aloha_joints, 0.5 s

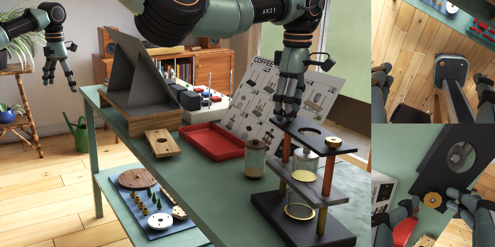R joints 17 45 72 43 -94 162, 468 -558 246, -1 0 -100, -100 -8 0, 42, tips 0 -30 145, 12 29 147, -12 29 147. L joints -4 0 111 0 -106 90, 390 238 194, 0 0 -100, 0 -100 0, 126, tips 0 75 145, 12 -74 147, -12 -74 147. Torso joints 941. Base. Camera -308 -890 525, 72 59 -36, 63 -77 0
[-0.072, 0.006, 1.929, 0.005, -1.857, 1.572, 1.00, 0.000, 0.075, 0.145, 0.012, -0.074, 0.147, -0.012, -0.074, 0.147, 0.294, 0.794, 1.251, 0.756, -1.639, 2.836, 0.34, 0.000, -0.030, 0.145, 0.012, 0.029, 0.147, -0.012, 0.029, 0.147, 0.941, 0.000, 0.000, 0.000]

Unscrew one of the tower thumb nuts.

[-0.072, 0.006, 1.929, 0.005, -1.857, 1.572, 1.00, 0.000, 0.075, 0.145, 0.012, -0.074, 0.147, -0.012, -0.074, 0.147, 0.293, 0.793, 1.252, 0.756, -1.638, 2.832, 0.22, 0.000, -0.022, 0.145, 0.012, 0.021, 0.147, -0.012, 0.021, 0.147, 0.941, 0.000, 0.000, 0.000]
